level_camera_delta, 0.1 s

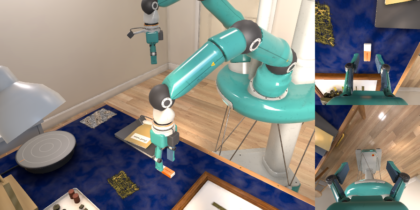R -37 376 1045, 0 100 0, -6 0 100, 96. L -4 547 574, 0 100 0, 67 0 74, 44. Camera 594, -3 51 86, 100 5 0

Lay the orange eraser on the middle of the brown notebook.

R500500500 L500507499
